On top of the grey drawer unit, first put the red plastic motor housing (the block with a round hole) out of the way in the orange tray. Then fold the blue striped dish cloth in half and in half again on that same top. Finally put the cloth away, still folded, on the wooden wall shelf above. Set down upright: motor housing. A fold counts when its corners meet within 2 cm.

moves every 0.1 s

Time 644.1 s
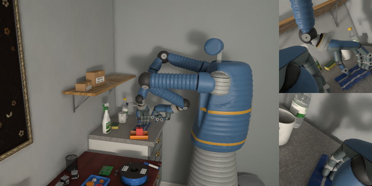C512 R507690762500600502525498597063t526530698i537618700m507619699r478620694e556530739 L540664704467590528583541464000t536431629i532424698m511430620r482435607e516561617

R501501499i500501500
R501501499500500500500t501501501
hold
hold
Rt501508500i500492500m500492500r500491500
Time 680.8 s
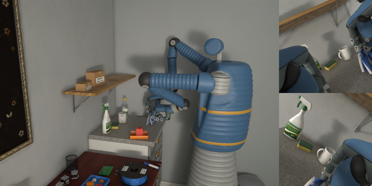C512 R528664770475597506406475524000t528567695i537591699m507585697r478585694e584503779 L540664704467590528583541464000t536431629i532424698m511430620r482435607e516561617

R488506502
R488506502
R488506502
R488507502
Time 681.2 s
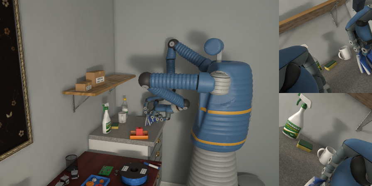C512 R524667771475597506406475524000t528567695i537591699m507585697r478585694e582505779 L540664704467590528583541464000t536431629i532424698m511430620r482435607e516561617

R488506502
R489507502
R489506502
R489507502
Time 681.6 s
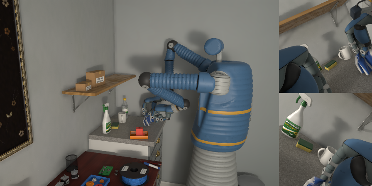C512 R519670772475597506406475524000t528567695i537591699m507585697r478585694e580508779 L540664704467590528583541464000t536431629i532424698m511430620r482435607e516561617

R489507503
R489507503
R490506502
R490504502
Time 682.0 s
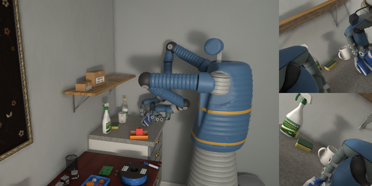C512 R515673774475597506406475524000t528567695i537591699m507585697r478585694e578511779 L540664704467590528583541464000t536431629i532424698m511430620r482435607e516561617

R493503501
R495502500
hold
R500499499
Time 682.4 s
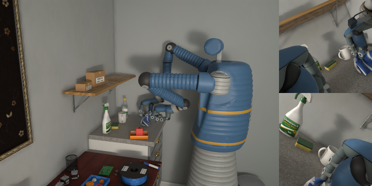C512 R512675774475597506406475524000t528567695i537591699m507585697r478585694e577513779 L540664704467590528583541464000t536431629i532424698m511430620r482435607e516561617

hold
hold
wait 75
R499499499500500499500
R498500499
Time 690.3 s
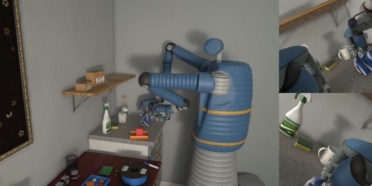C512 R512675774476597506406475524000t528567695i537591699m507585697r478585694e577513779 L540664704467590528583541464000t536431629i532424698m511430620r482435607e516561617

R495501501500500498500
R493502502
R490503503500500498500
R490504502499500498500
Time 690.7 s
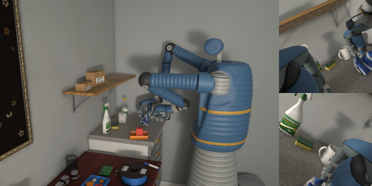C512 R510676775478597506406477524000t528567695i537591699m507585697r478585694e576513778 L540664704467590528583541464000t536431629i532424698m511430620r482435607e516561617

R489504503499500498500
R489504502500501497500
R489504503500501497500
R489504502
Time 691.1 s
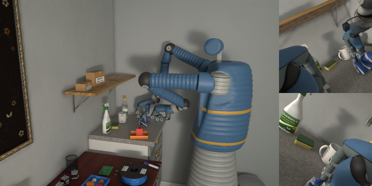C512 R506679777482598505405481525000t528567695i537591699m507585697r478585694e575514776 L540664704467590528583541464000t536431629i532424698m511430620r482435607e516561617

R488503502500500498500
R488504502499500497500
R487504503499500496500
R488504503499500496500
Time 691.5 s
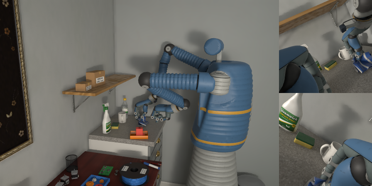C512 R501681778486599504404486525000t528567695i537591699m507585697r478585694e574515775 L540664704467590528583541464000t536431629i532424698m511430620r482435607e516561617

R488503502499500496500
R488503502500500497500
R489502501500500497500
R490502501500500497500
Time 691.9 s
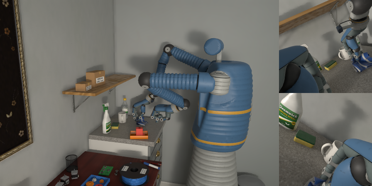C512 R497683779491600503404491525000t527567695i537591699m507585697r478585694e572516773 L540664704467590528583541464000t536431629i532424698m511430620r482435607e516561617

R492500501
R494500501500500499500
R497499501500500500500
hold
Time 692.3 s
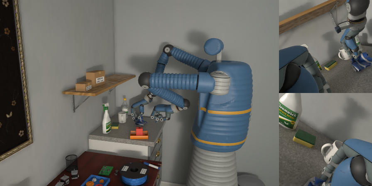C512 R495684780493600502403493525000t527567695i537591699m507585697r478585694e571517772 L540664704467590528583541464000t536431629i532424698m511430620r482435607e516561617

hold
hold
hold
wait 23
R501497499 L501498499
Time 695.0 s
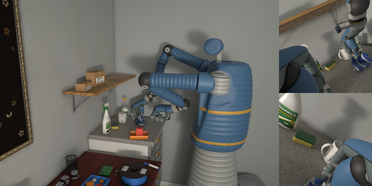C512 R495684780493600502404493525000t527567695i537591699m507585697r478585694e571517773 L540664704467590528583541464000t536431629i532424698m511430620r482435607e516561617

R501493499e498500501 L501493499e499494498
R501485499e498492501 L501485499e499486498
R501475498e498483501 L501475498e499476497
R501467498e499475500 L501468498e499469496
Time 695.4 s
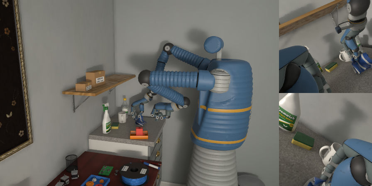C512 R495679780493600502404493525000t527567695i537591699m507585697r478585694e572514773 L540659704467590528583541464000t536431629i532424698m511430620r482435607e516558617

R501465498e499473499 L501466498e499467496
R501466499e499474499 L501467499e499468496
R501470499e498478500 L501471499e499472497
R500472499e497479501 L500473499e499474497
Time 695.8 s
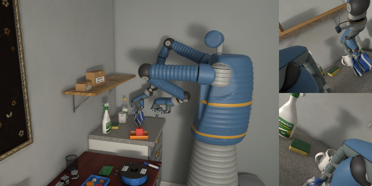C512 R495668780493600502404493525000t527567695i537591699m507585697r478585694e572503773 L540649704467590528584541464000t536431629i532424698m511430620r482435607e516547617

R500472499e497479501 L500473499e499473498
R500472499e497479500 L501473499e499472498
R501475498e496482501 L501476499e500476498
R502483498e495490501 L502484498e499483499
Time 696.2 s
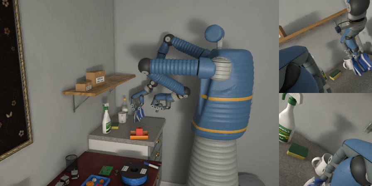C512 R495660780493600502404493525000t527567695i537591699m507585697r478585694e572494773 L540640704467590528583541464000t536431629i532424698m511430620r482435607e516538617

Re495498501 Le499492498
hold
hold
hold
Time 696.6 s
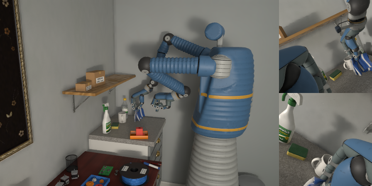C512 R495659780493600502404493525000t527567695i537591699m507585697r478585694e571492773 L540640704467590528584541464000t536431629i532424698m511430620r482435607e516537617

hold
hold
hold
hold
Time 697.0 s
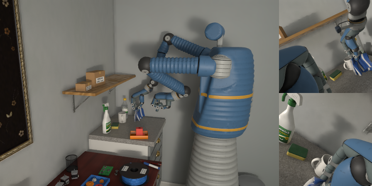C512 R495659780493600502404493525000t527567695i537591699m507585697r478585694e571492773 L540639704467590528583541464000t536431629i532424698m511430620r482435607e516536617

hold
hold
hold
hold
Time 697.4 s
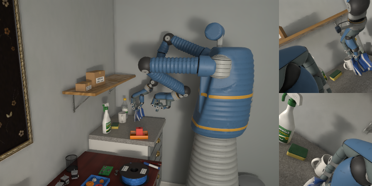C512 R495659780493600502404493525000t527567695i537591699m507585697r478585694e571492773 L540639704467590528583541464000t536431629i532424698m511430620r482435607e516536617

R503497498500500499500
R507496498
R512494498500500498500
R516493497499500497500
